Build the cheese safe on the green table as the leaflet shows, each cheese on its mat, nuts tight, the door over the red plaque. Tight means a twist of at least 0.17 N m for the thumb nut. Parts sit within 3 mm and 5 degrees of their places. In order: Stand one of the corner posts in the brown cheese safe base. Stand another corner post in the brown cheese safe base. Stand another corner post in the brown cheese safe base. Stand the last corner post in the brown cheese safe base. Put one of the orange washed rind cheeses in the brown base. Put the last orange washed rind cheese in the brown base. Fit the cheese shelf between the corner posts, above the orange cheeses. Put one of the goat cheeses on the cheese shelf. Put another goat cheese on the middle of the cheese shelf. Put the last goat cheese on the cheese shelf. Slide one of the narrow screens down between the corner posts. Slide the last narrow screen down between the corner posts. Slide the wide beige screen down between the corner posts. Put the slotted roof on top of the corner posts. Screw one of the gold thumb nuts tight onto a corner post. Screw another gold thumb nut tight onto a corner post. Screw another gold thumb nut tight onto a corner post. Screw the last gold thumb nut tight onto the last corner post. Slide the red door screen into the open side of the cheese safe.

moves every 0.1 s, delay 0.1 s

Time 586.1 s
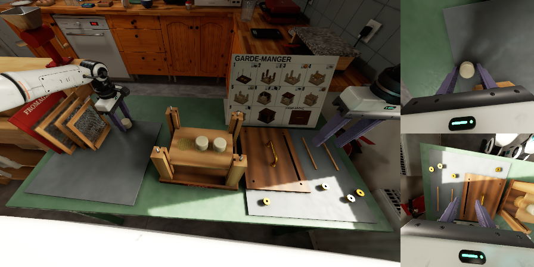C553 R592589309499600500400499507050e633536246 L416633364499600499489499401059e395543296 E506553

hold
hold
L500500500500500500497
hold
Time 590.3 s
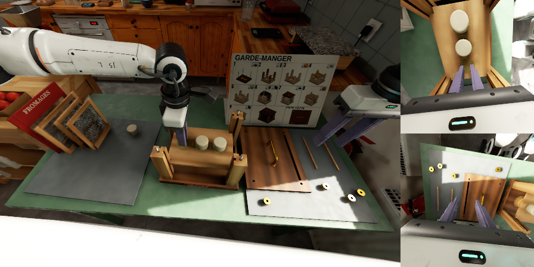C553 R592589309499600500400499507050e633536246 L487606322499600499489499401016e415525306 E506553

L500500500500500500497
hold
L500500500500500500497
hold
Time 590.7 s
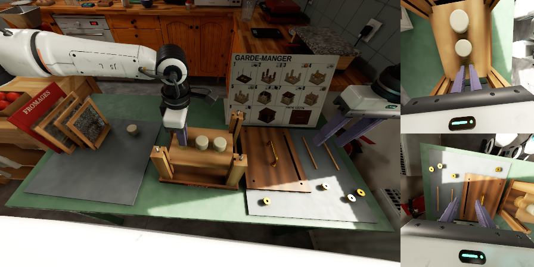C553 R592589309499600500400499507050e633536246 L487606322499600499489499401010e415525306 E506553

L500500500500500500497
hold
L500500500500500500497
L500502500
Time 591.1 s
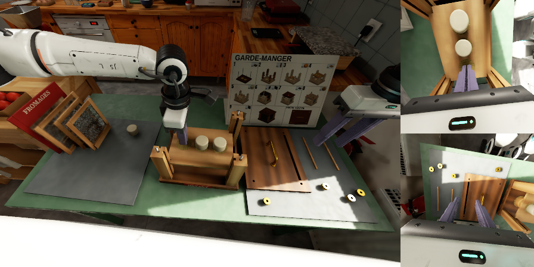C553 R592589309499600500400499507050e633536246 L487606322499600499489499401000e415525306 E506553

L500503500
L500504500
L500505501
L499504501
